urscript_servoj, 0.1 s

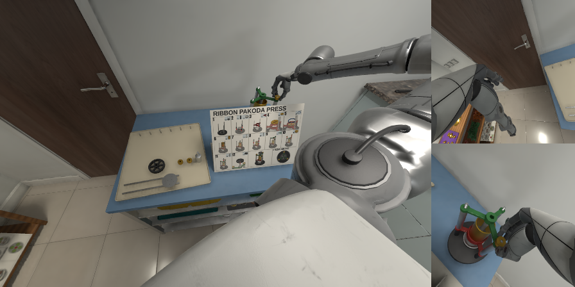R joints 82 117 -110 109 80 -27 30, 474 -692 222, -1 -1 -100, 98 -22 -1, 22, tips 15 31 134, 26 70 136, 7 70 135, -11 43 71. L joints 62 69 -19 124 75 -106 57, 583 313 465, 0 0 -100, -100 0 0, 104, tips 9 10 133, 25 -112 135, 7 -113 135, -11 -113 131. Torso joints 747. Base. Head -35 50. Camera 117 -45 641, 52 -36 -77, -57 -82 0
servoj([1.4323, 2.0382, -1.9150, 1.9036, 1.4008, -0.4782, 0.5280]) # right
rq_move(200) # right
set_thumb([0.015, 0.031, 0.134]) # right
set_index([0.026, 0.070, 0.136]) # right
set_middle([0.007, 0.070, 0.135]) # right
set_ring([-0.011, 0.043, 0.071]) # right
servoj([1.0792, 1.2058, -0.3283, 2.1643, 1.3093, -1.8567, 0.9898]) # left
rq_move(0) # left
set_thumb([0.009, 0.010, 0.133]) # left
set_index([0.025, -0.112, 0.135]) # left
set_middle([0.007, -0.113, 0.135]) # left
set_ring([-0.011, -0.113, 0.131]) # left
set_torso([0.747])
set_base([0.000, 0.000, 0.0000])
set_head([-0.6108, 0.8795])

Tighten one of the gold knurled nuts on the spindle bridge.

servoj([1.4870, 2.0117, -1.8977, 1.7783, 1.9333, -0.5261, -0.1812]) # right
rq_move(238) # right
set_thumb([0.016, 0.033, 0.134]) # right
set_index([0.026, 0.067, 0.135]) # right
set_middle([0.007, 0.067, 0.135]) # right
set_ring([-0.011, 0.044, 0.071]) # right
servoj([1.0796, 1.2063, -0.3279, 2.1653, 1.3097, -1.8575, 0.9905]) # left
set_base([0.000, 0.000, 0.0001])
set_head([-0.6095, 0.8790])
